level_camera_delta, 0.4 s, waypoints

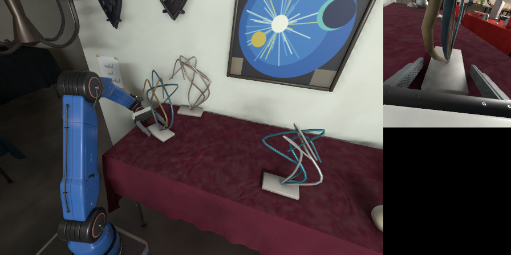R -199 666 914, 69 31 -65, -69 0 -73, 121. Camera 684, 0 58 81, 100 -1 0

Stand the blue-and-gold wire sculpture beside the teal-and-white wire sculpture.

R516500485500500499497
